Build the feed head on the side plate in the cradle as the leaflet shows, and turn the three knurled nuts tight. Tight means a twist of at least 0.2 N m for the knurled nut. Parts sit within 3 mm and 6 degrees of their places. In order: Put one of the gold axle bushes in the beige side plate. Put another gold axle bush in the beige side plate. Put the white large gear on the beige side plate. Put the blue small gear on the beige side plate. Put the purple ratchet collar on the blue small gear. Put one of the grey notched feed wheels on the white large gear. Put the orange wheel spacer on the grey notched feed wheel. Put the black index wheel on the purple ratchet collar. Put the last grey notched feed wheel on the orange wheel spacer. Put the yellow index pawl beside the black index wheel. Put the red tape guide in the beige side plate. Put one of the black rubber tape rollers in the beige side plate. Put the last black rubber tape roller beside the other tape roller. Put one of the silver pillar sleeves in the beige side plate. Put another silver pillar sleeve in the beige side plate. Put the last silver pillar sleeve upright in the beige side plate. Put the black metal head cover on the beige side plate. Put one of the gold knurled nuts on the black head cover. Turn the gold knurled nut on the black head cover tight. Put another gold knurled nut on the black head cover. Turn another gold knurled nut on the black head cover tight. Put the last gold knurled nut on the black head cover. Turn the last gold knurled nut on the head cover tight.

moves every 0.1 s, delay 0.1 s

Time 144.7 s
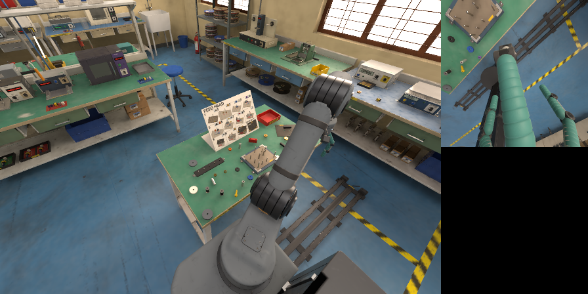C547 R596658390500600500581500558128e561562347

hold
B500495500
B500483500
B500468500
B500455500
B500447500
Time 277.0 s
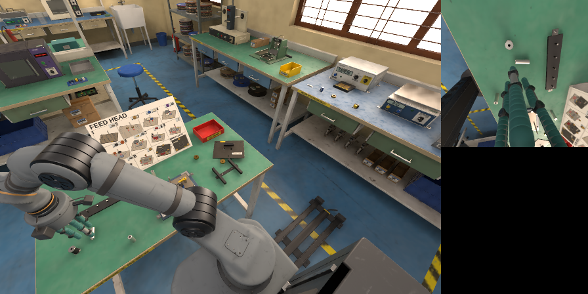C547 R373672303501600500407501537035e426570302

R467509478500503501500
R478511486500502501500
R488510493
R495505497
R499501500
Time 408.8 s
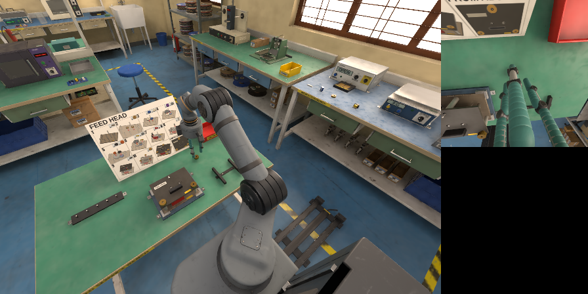C547 R463682409500600500524500597044e492580366

R500522500
R500514500
R500507499
hold
hold
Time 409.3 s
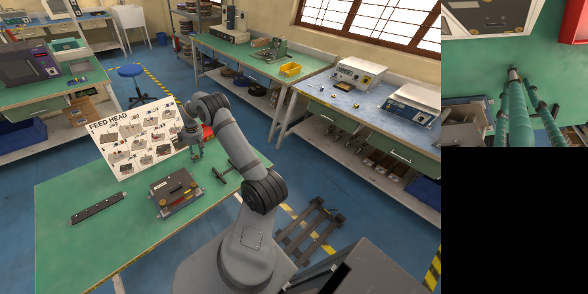C547 R462690409500600500524500597044e490585368

R500500501500499500473
hold
hold
hold
hold
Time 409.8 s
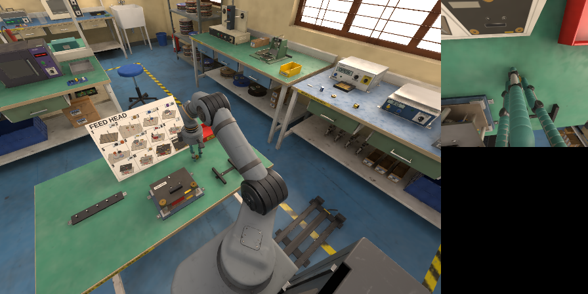C547 R462690409500600500523500597027e490585368

hold
hold
hold
hold
hold
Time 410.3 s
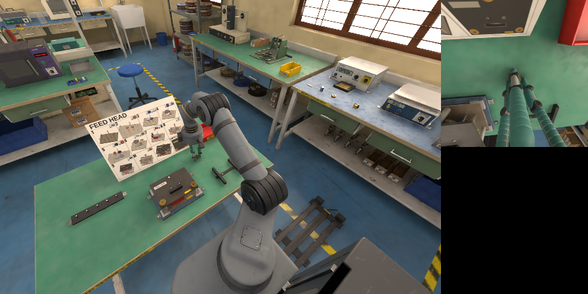C547 R462691409500600500523500597025e490585368

R499491498500499500500
R497482495500495500500
R493477488500483500500
R488478481500469500500
R486481477500462500500
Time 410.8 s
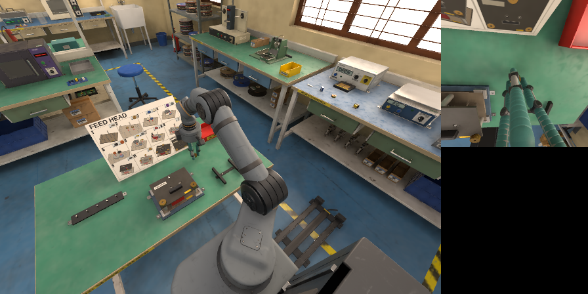C547 R460683405500600500505500600025e491581365

R485483475500461500500e497488483
R485486475499462499500
R485487474499462499500
R484489474499462500500
R484489473500462500500
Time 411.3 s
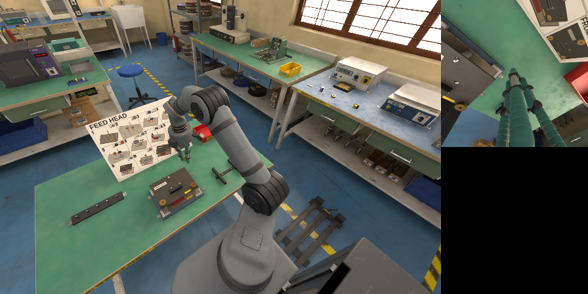C547 R452675392500600500437500578025e489574355

R484490473500462500500
R484490473500462500500
R484491474499462499500
R483491473499461499500
R483493473499462500500
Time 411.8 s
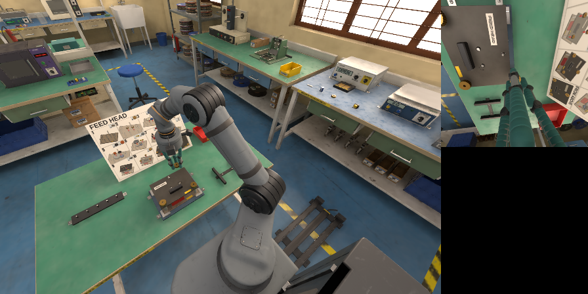C547 R443670378500600501401500517025e485568347

R483495473500463500500e493499486
R487499478500470500500
R491504484500480500500
R495506491499490500500
R498507497
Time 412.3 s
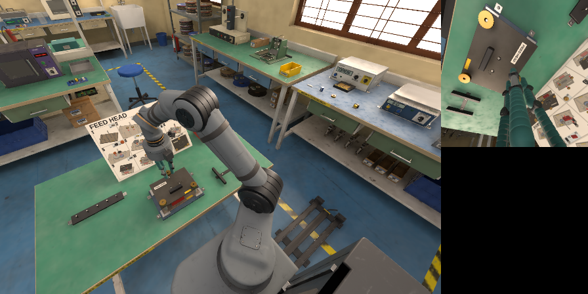C547 R436669366500600500407500464025e481566340

R500504500
R500501501500500501500
hold
R500500500
hold
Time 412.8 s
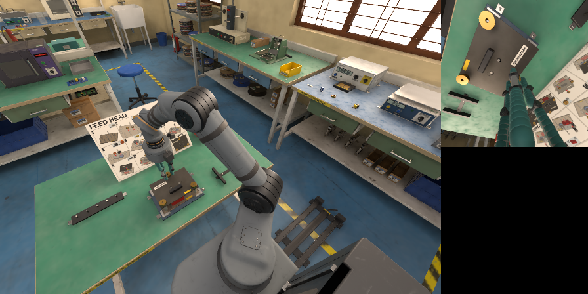C547 R436670366499600500407500463025e481567341

R500501500
R501502500
R501503500
R500505500
R500505500
R500505499
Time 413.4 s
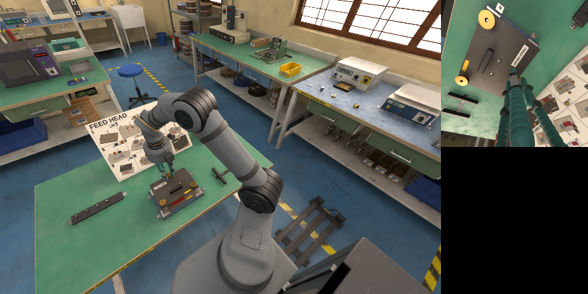C547 R436672366499600500407500463025e480568341

hold
R500502500
hold
hold
R500502500500524500500
R500502500500548500500
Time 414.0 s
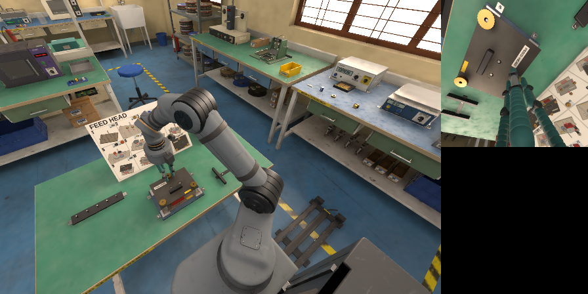C547 R436673366500600500406500467025e480568341

R500502500500558500500
R500502500500559500500
R500502500500559500500
R500502500500559500500e500504500
R500502500500559500500
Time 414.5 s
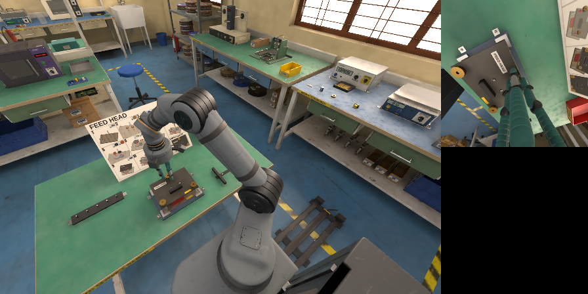C547 R436673366500600500426500567025e480568341

R500502500500559500500
R500502500500560500500
R500502500500559500500e503504499
R500502501500559500500
R500501500500559501500
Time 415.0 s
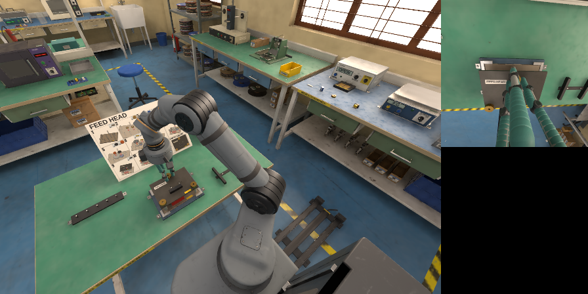C547 R436673366500600500525500597025e480569341

R500501500500559501500
R500502500500559500500
R500502500500559500500e503505499
R500502500500559500500
R500502500500558500500
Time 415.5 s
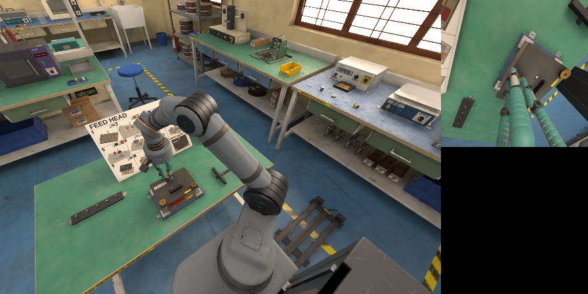C547 R436673366500600500598500522025e481571341

R500502500500558500500
R500501500500559500500
R500501500500558500500e503505499
R500501500500558500500
R500501500500559500500
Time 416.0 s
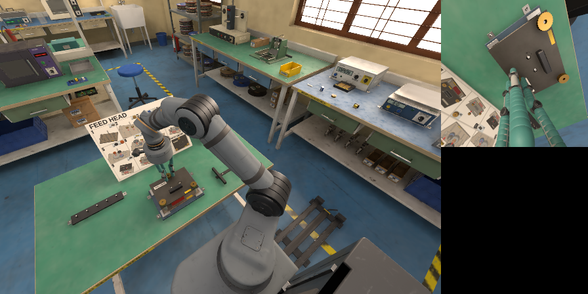C547 R436672366500600500565500424025e482572340

R500501500500559500500
R500501500500558500500
R500501500500557500500
R500501500500551500514
R500501500500509500510
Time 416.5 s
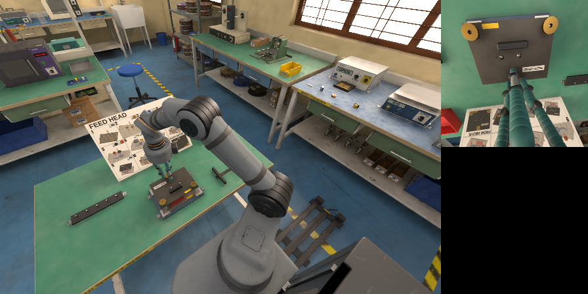C547 R436672366500600500463500407026e483573340

R500501500500466500500
R499500500500445500500
R500500500500441500500
R500500500500441500500e501501500
R500500501500441500500
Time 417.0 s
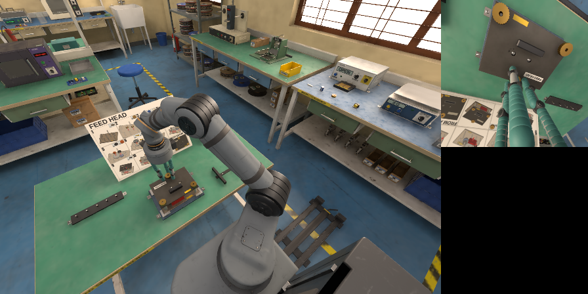C547 R436673366500600500531500405036e482572340

R500500500500441500500
R500500500500441500500
R500500501500441500500
R500500500500441500500
R500500500500442500500e500500500
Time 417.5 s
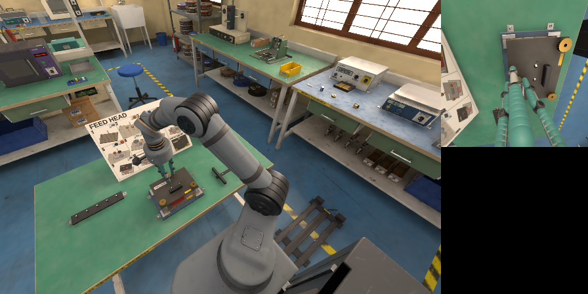C547 R436673366500600500599500485035e481571341

R500500500500441500500
R500500500500442500500
R500500500500441500500
R500500500500441500500
R500500500500441500500
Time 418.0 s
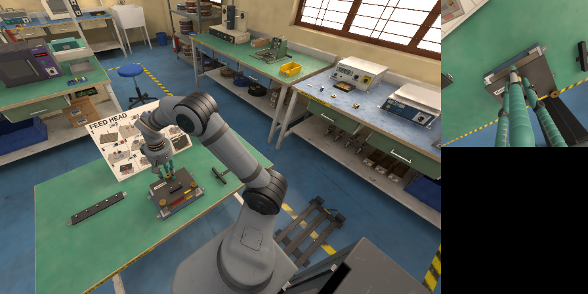C547 R436673366500600500558500581035e481570341

R500500499500442499500
R500500500500441499500e499500500
R500500500500441500500
R500500500500442500500
R500500500500442500500
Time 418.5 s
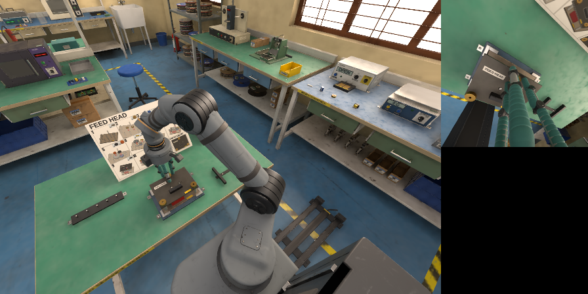C547 R436673366500600500454500589035e480569341

R500500500500441499500
R500500500500441500500
R500500500500442500500e501502500
R501500500501442500500
R500500500501446500500
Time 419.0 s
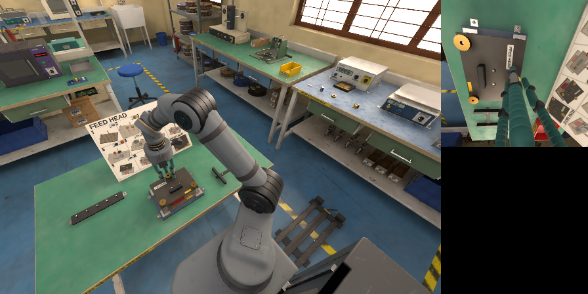C547 R436673366500600500400500499036e480568341

R499500500500466500500
R500501500500488499500
hold
hold
R500500500500525500482
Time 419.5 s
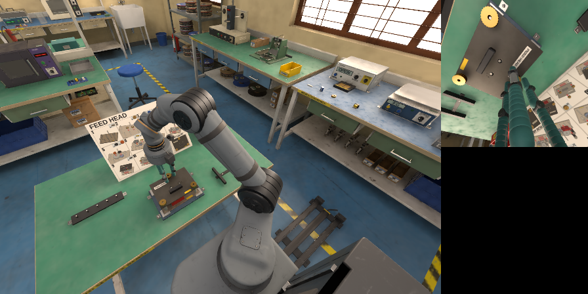C547 R436674366500600500409500458036e480568341

R500500500500549500500
R500500500500557501500
R500500500500558501500
R500500500500558500500e501505500
R500500500500558500500
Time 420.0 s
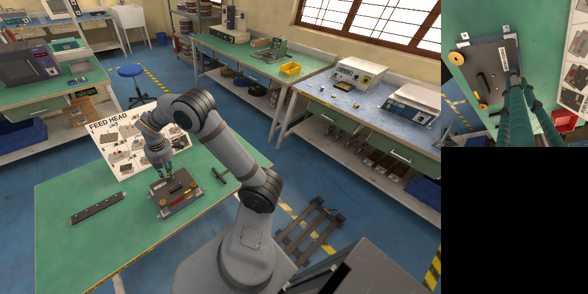C547 R436674366500600501411500545026e480568341

R500500500500559500500
R500500500500558501500
R500500500500558501500
R500500500500558500500
R500500500500558500500e503504499
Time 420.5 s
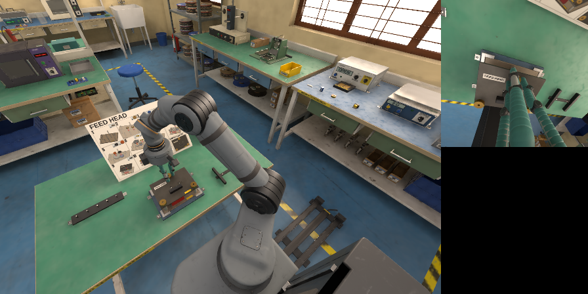C547 R436674366500600501498499600025e480569341

R500500500500559501500
R500500500500558501500
R500500500500558501500
R500500500500558501500
R500500500500558501500
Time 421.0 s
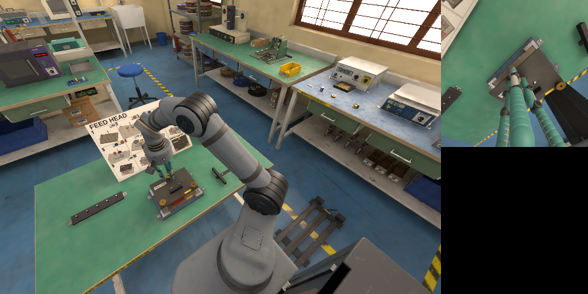C547 R436674366500600500588500548025e481571341

R500499500500559500500e503503499
R500499501500559500500
R500499501501558501500
R500499501501558500500
R500499500500559500500
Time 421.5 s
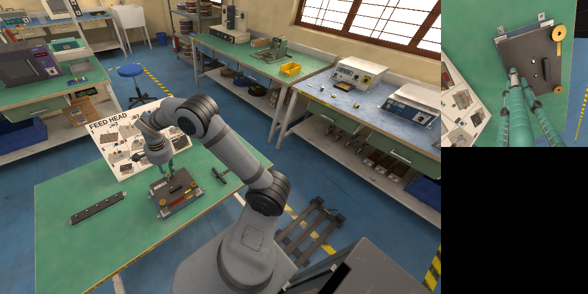C547 R436674366500600500583500444025e482572341

R500499500500559500500e504504499
R500499500500558500500
R500499500500557500500
R500499500500558500500
R500499500500551500514
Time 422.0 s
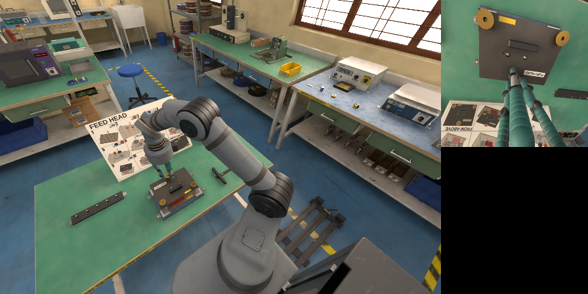C547 R436674366500600500488500401025e483574340

R500499500500509500510
R500499500500466500500e499500500
R500501500500445500500
R500501500500441500500
R500500500500441500500
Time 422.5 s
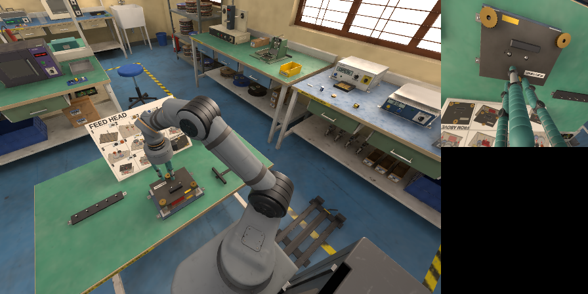C547 R436673366500600500515500401036e483573340

R500500500500441500500
R500500500500441500500
R500500500500441500500
R500500500500442500500e500500500
R500500500500441500500
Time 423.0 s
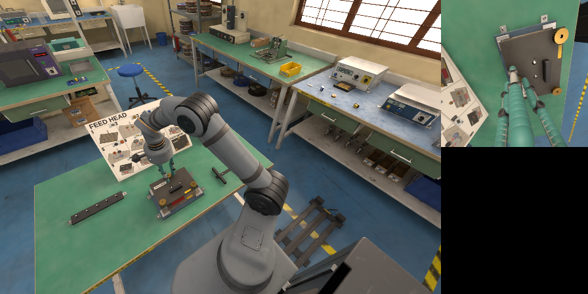C547 R436673366500600500595500468036e481571341

R501500500500441500500
R500500500500442500500
R500500500500442500500
R500500500500442500500
R500500500500441500500
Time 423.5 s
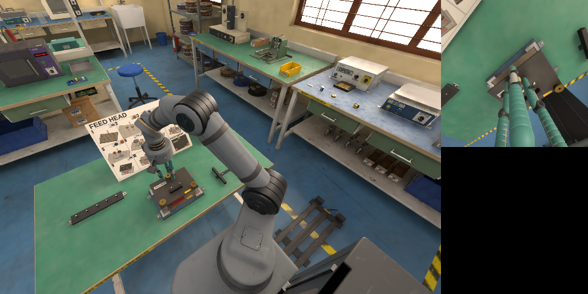C547 R437673366500600500571500570036e481570341

R500500500500441499500e499502500
R500500500500442500500
R500500500500441500500
R500500500500441500500
R500501500500441500500
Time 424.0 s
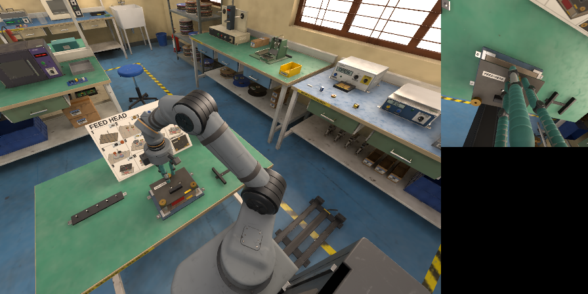C547 R436674366500600500469500595036e480570341

R500501500500441500500
R500500500501442500500
R500500500501442500500
R500499500500442499500e499500500
R500500500500442499500
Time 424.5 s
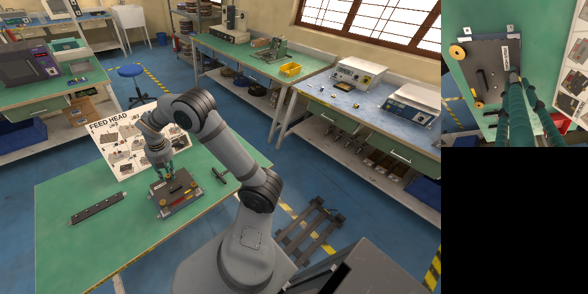C547 R436674366500600500401500516036e480568341

R500500500500445500500
R500500500500465500500
R500500500500488500500
hold
hold
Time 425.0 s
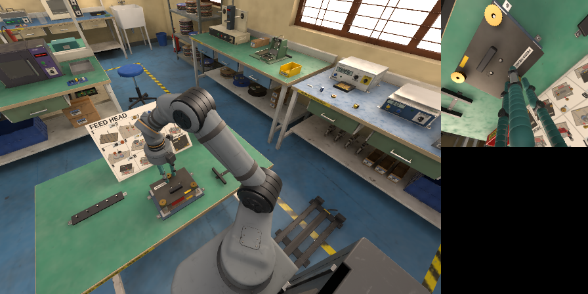C547 R436674366500600500412500453036e479568341

R500500500500525500482
R500500500500550500500
R500500500500559500500e503504499
R500500500500559500500
R500500500500560500500
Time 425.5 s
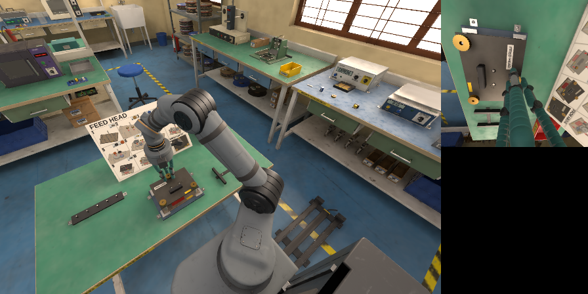C547 R436674366500600500402500521026e480569341

R500500500500560500500
R500500500500560500500
R500500500500559500500
R500500500500559500500e503503499
R500500500500560500500
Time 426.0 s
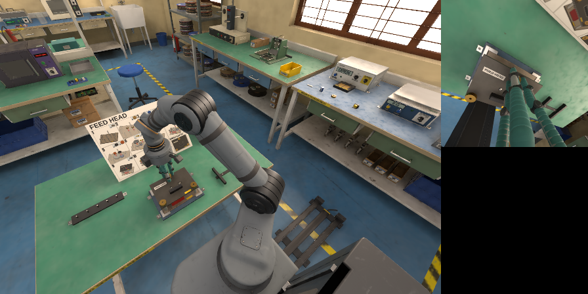C547 R436674366500600500476500597025e480569341

R500500500500559500500
R500500500500560500500
R500500500500560500500
R500500500500559500500e503503499
R500500500500559500500
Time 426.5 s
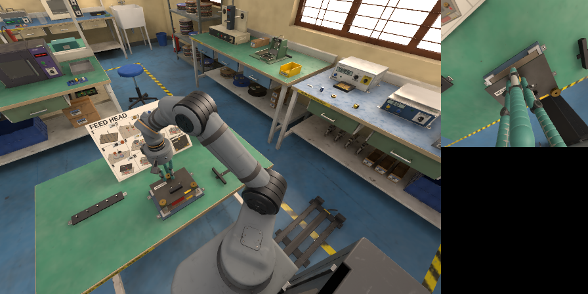C547 R436674366500600500577500564025e480570341

R500500500501559500500
R500500500501559500500
R500500500500560500500e504504499
R500500500500560500500
R500500500500560500500
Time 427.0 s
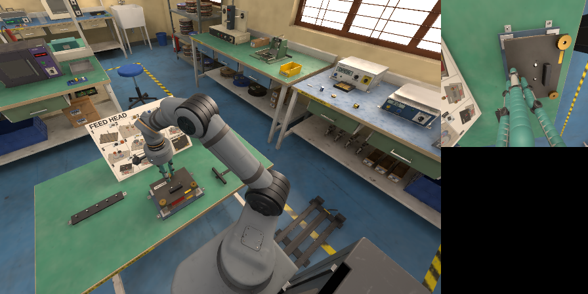C547 R436674366500600500591500459025e481572341

R500500500500560500500
R500500500500559500500
R500500500501560500500
R500500500501560500500
R500500500500560500500
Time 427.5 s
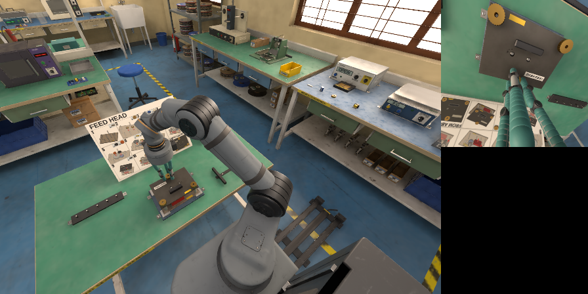C547 R436674366500600500504500400025e482573340

R500500500500552500515
R500500500500509500510
R500500500500465500500
R500500500500444500500
R500500501500441500500
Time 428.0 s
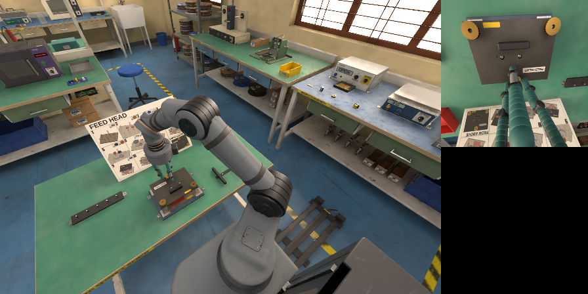C547 R436674366500600500486500401036e482573340

R500500500500440500500
R500500500500440500500e502504500
R500500500500441500500
R500500500500440500500
R499500500500440500500
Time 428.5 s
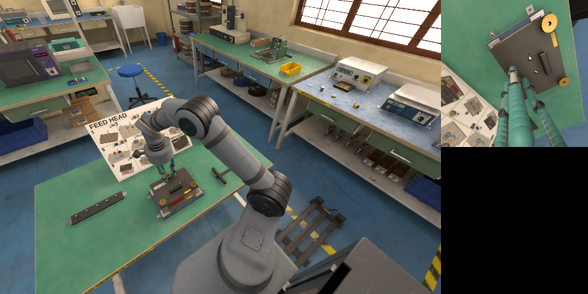C547 R436674366500600500583500444036e482573340

R500500500500441500500
R500499499500441500500
R501500499500440499500
R500500500500440499500e499501500
R499500501500441500500
